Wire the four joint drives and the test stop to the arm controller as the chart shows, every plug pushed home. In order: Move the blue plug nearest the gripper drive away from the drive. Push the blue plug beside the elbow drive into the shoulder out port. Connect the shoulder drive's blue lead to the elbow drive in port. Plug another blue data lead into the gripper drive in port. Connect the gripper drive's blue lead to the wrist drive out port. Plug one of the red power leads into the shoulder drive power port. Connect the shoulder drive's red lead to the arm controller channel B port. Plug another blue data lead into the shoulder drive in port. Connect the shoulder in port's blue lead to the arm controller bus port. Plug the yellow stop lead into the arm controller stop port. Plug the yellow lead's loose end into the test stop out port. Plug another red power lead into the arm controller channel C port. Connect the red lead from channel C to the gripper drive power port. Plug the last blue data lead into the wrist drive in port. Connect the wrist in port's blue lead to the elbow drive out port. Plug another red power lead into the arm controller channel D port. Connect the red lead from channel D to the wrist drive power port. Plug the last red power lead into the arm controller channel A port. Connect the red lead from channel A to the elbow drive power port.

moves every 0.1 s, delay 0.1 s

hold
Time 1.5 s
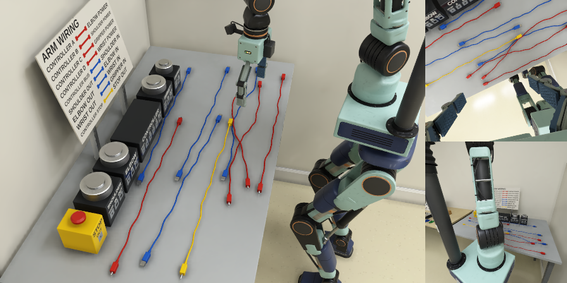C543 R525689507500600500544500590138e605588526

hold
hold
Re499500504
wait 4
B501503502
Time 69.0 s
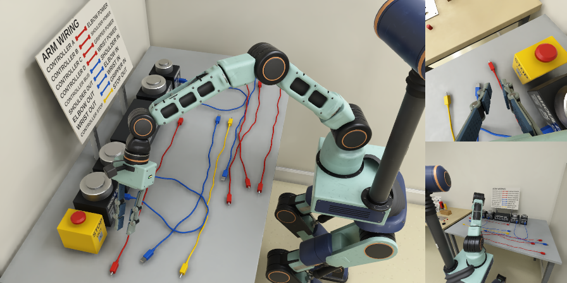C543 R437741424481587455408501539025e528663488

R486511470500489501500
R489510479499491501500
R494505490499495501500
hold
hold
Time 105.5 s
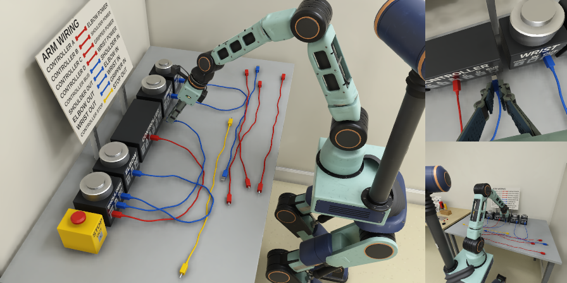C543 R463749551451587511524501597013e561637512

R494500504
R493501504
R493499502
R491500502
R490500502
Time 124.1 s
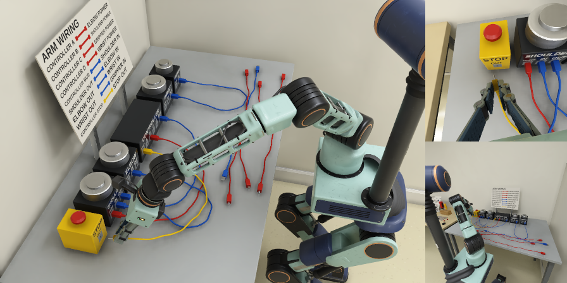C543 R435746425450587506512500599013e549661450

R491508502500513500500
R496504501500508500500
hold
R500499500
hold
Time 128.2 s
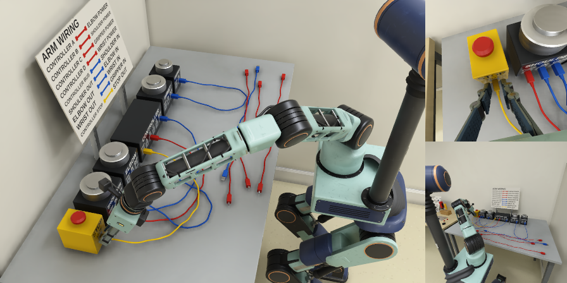C543 R426749427451587512524500597025e542670448

R507492500500494500500
R515485500500487500500
R525479503499483500500e524462517
R530481507499482500500e527459523
R535484512500482500500e527459530
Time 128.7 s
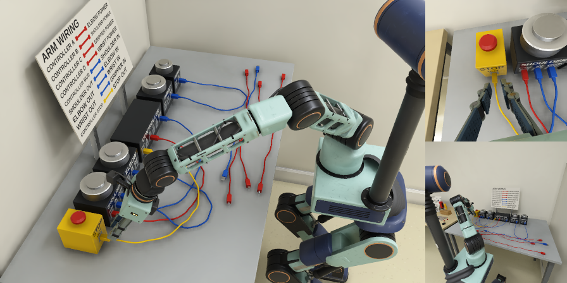C543 R436741429449586500501500600025e551655455

R537487517500482499500
R538492520500482499500
R538495523500482499500
R537498523500482499500
R536500524501482499500
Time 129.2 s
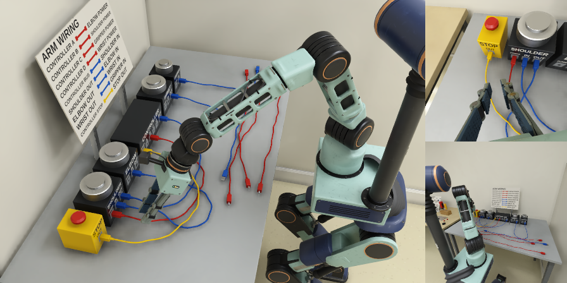C543 R455737438451586485471500596025e563640472

R535501525501482499500
R535501526500481498500
R535501526500481498500
R535502525500482499500
R535502525500482499500
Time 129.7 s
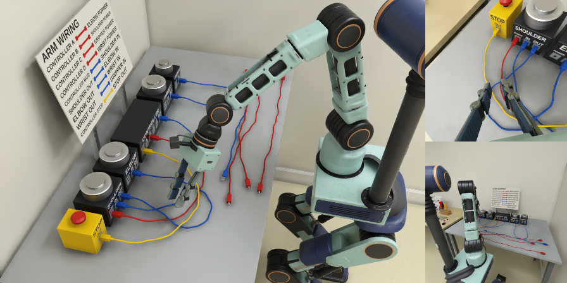C543 R474737451459586470440499580025e574631491

R535502525500481498500
R535502525500481499500
R534502525500481499500
R534501525500481499500
R534502525500481499500
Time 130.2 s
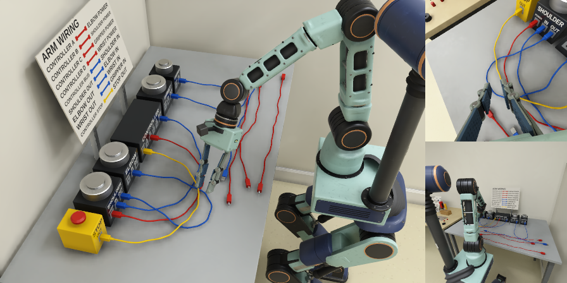C543 R496738466473586457414499552025e587628499

R534504524500481499500
R534505525500482499500
R534507525500481499500
R533508524501481499500
R530510522501481498500
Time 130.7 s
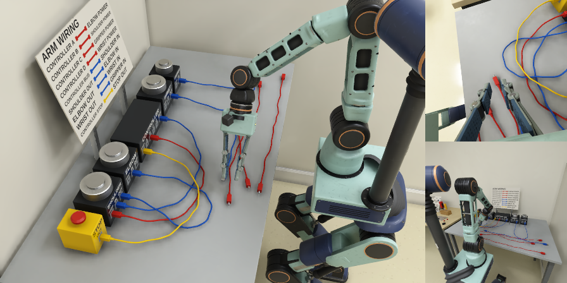C543 R515741478489586451402499519025e591628500

R526510520501481499500
R520510516500483499500
R514509510500486499500
R506506506501492499500
hold
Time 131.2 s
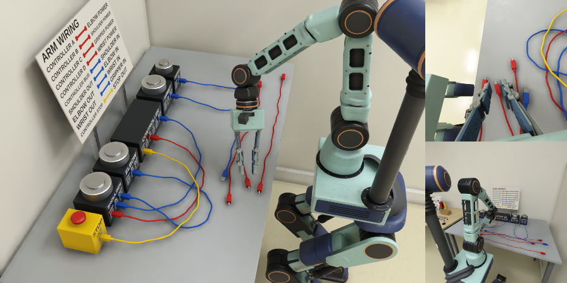C543 R524746485503586450400500493025e587628502

hold
R500500500
R500502500
R500511500500499500500
R500520501
R500521501
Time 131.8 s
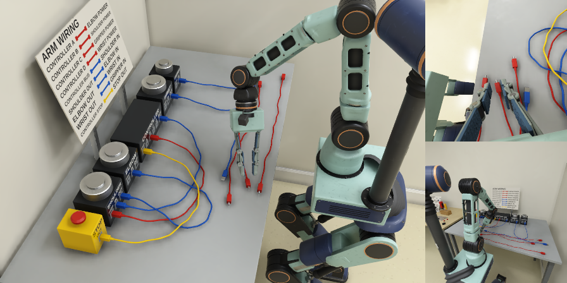C543 R524748485504587450400500492025e585629502

R500517500
R500511500
R500506500
hold
hold
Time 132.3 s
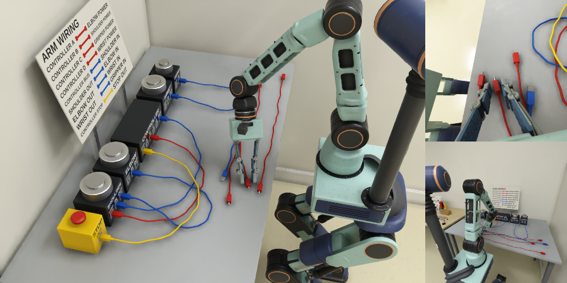C543 R524756486504587450400500492025e578630504

R500500500500500500475
hold
hold
hold
hold
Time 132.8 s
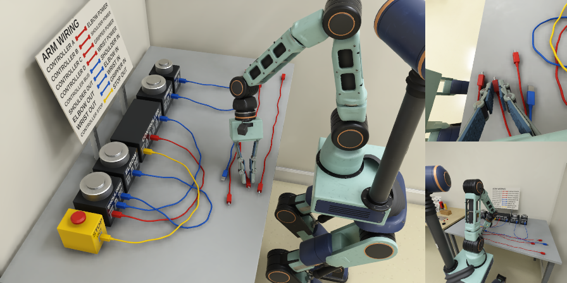C543 R524756486504587450400500492013e578630504

hold
hold
hold
R499493501500506500500
R497486503500512500500
R495480506500516500500
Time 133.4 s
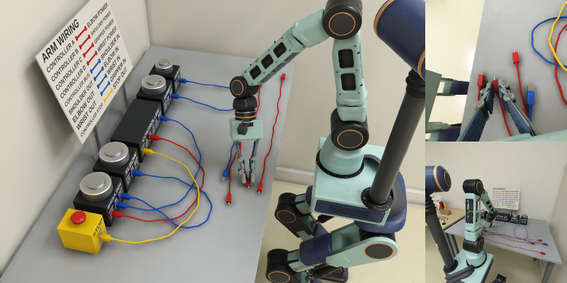C543 R524754486501587450400500498013e582629503

R490477509500518500500
R485476512500518500500
R481478515500518500500
R477482518500519500500
R475487519500519500500
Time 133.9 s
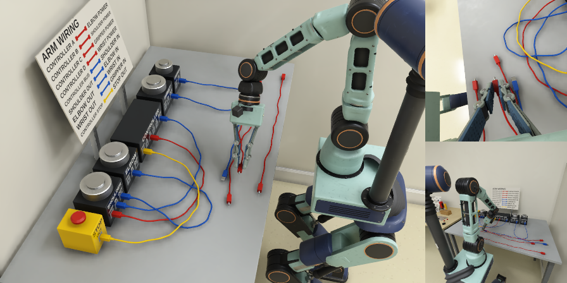C543 R518743491486587452404500527013e593628502

R474491520500518500500
R473494520500518500500
R473497520500518501500
R473499521500519501500
R473500521500519500500
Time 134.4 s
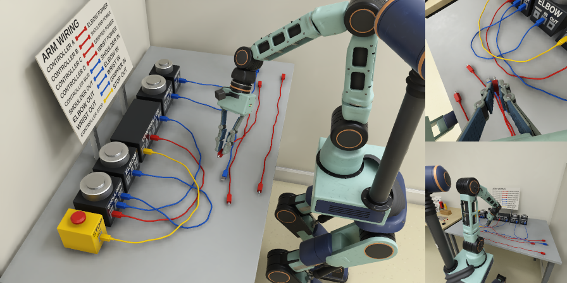C543 R502738504469586460421500561013e590628503

R473500521501519500500
R473500520501518501500
R473500520501519501500
R472501520500519500500
R472501520500518500500
